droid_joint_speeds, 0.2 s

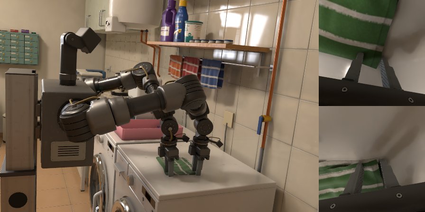R joints 110 6 -126 79 -57 27 -12, 594 -104 864, -2 5 -100, -5 -100 -4, 34. L joints 113 -19 -117 86 -61 18 13, 469 -95 864, 12 5 -99, -5 -100 -5, 35. Torso joints 637. Base. Camera -50 -1242 1375, 36 92 -18, 93 -35 8

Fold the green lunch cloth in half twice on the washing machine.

[-0.01, 0.02, 0.03, 0.02, 0.03, -0.03, 0.02, 0.71, 0.00, 0.01, -0.02, 0.01, -0.01, 0.00, 0.00, 0.71, 0.002, 0.000, 0.000, 0.00]
